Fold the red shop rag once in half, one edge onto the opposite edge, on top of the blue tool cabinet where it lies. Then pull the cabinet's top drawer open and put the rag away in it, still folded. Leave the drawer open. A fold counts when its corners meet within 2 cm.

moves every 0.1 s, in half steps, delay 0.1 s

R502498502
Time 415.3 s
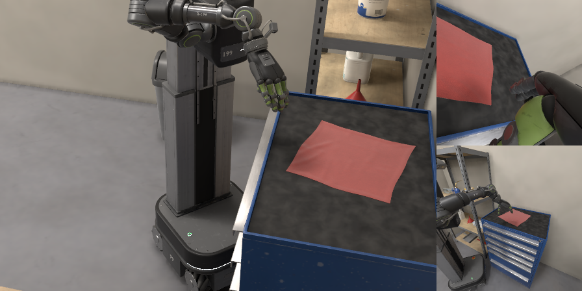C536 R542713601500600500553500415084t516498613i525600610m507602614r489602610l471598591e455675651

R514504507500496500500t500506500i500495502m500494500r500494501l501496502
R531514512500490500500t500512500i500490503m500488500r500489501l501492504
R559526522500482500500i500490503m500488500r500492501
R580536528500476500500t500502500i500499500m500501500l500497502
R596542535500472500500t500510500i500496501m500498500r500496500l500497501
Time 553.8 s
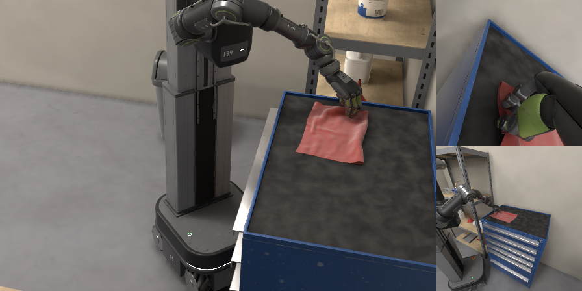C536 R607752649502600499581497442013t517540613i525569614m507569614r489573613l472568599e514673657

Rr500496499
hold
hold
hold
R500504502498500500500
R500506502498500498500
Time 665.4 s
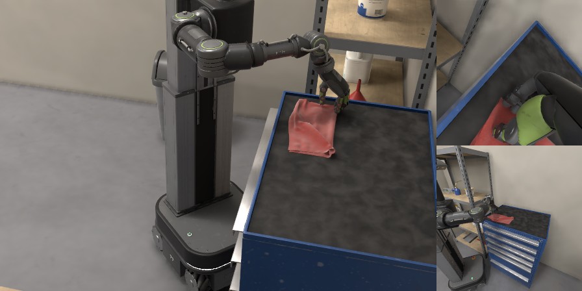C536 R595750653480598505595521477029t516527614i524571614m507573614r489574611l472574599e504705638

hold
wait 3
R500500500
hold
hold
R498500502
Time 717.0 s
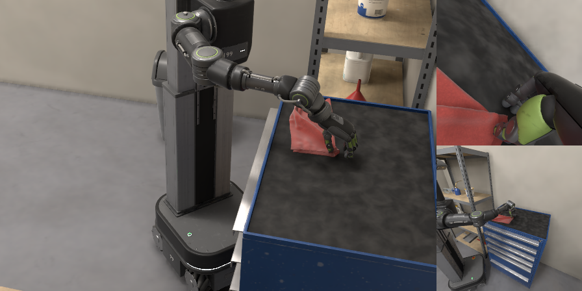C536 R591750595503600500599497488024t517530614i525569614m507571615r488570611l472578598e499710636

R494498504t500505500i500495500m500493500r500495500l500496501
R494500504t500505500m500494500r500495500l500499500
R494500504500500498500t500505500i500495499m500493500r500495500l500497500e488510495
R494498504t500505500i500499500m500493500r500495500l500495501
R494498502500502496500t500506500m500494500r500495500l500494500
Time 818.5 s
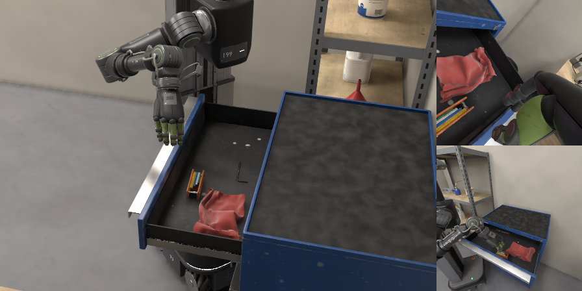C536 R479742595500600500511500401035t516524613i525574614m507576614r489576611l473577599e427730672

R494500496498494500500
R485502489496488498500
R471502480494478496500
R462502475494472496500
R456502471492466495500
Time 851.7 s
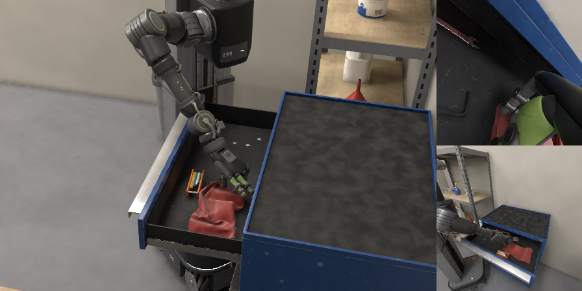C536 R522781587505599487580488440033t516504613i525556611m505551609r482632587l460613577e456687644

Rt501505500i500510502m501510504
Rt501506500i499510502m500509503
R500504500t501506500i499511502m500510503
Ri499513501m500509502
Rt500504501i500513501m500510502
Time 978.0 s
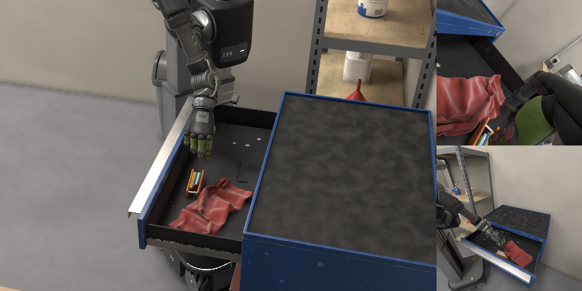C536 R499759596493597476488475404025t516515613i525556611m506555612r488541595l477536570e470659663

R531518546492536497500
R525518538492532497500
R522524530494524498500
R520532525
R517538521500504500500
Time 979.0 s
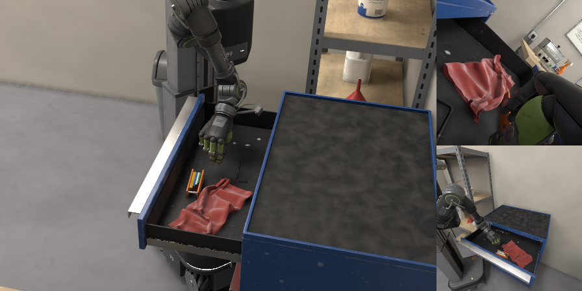C536 R507771607489596473465471411025t516515613i525556611m506555612r488541595l477536570e485666652

hold
hold
hold
R502500500
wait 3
R500476500t500513500i500517503m500515502r501530516l498509520
R498450498t500507500i500521503m500520503r501536516l495537529
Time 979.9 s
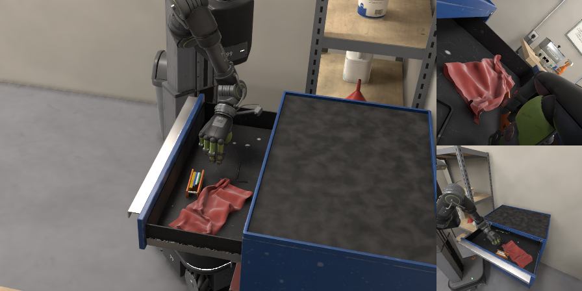C536 R507770607489596473465471411025t516516614i525558612m506557612r488545599l477536574e485666653

R496428496t500500499i500524502m500524502r501535513l494543525
R494426498t500489500i500522499m500522501r500526503l496544507
R496434496502498500500t500485500i500519498m500517501r500520501l499527496
R496446494504496500500t500489500m500515500r500515500l501515496e453480537
R497454492504496500500l501507497
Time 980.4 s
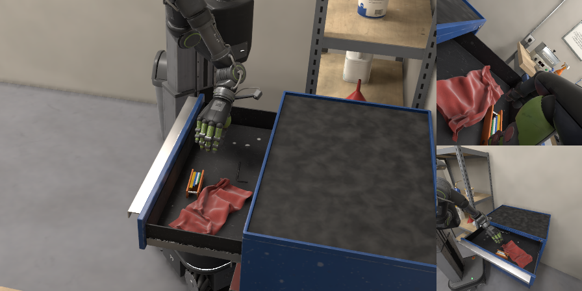C536 R506754605490596474466472410063t516509614i525589613m506588615r489590612l471587596e474658664

R495456490504496498500l500505498e433506513
R499460492504494498500e389548480
R500466494502494500500e355600450
R495472492502496500500e366632445
R493474491e404616463
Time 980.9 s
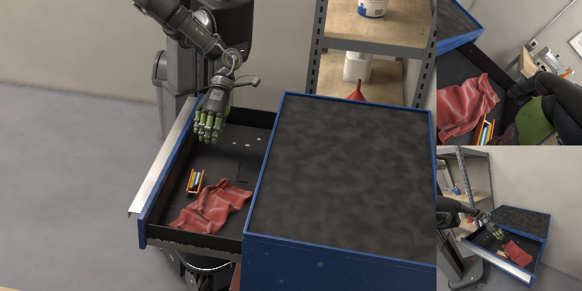C536 R505745603492597476470475408070t516507613i525593612m506593614r489593612l471592594e449672659

R494474494502500500500e439578484
R500472496500498500500e464554494
R498472496502498500500e470548496
R496474494502498498500e476546496
R496474494502498498500e480540497
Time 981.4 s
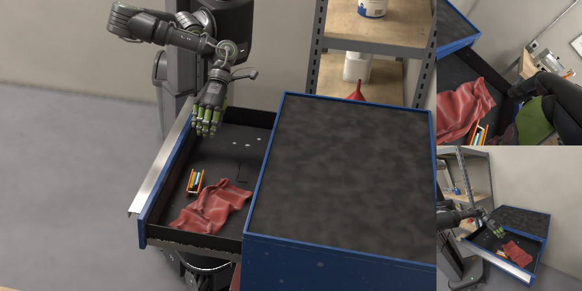C536 R504739601493597478471477407070t516507613i525593612m506593614r489593612l471592594e439688656

R495452488504494498500e480546499
R491424483506492498500e480548501
R489418481508492499500e486536499
R491436485506492498500e494518500
R495462492e498506500
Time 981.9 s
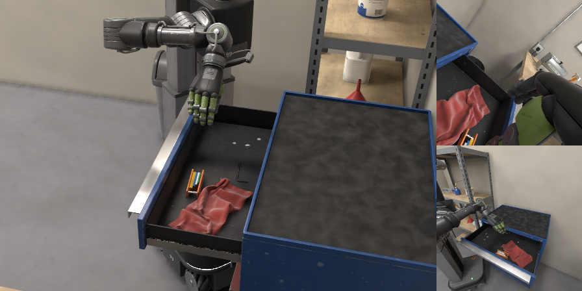C536 R502724598496598483476482404070t516507613i525593612m506593614r489593612l471592594e435696656

hold
hold
hold
hold
hold
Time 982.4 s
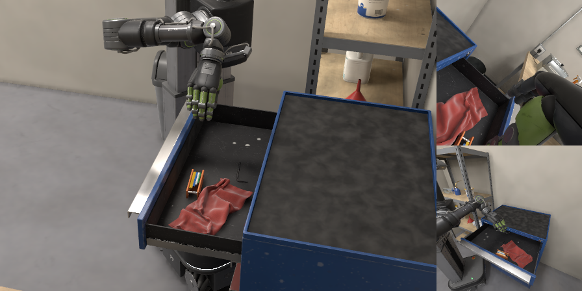C536 R501722597496598483477483404070t516507613i525593612m506593614r489593612l471592594e435696656

hold
hold
hold
hold
hold
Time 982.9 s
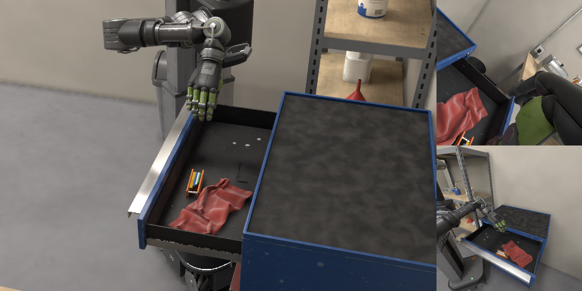C536 R501722597496598483477483404070t516507613i525593612m506593614r489593612l471592594e435696656

done
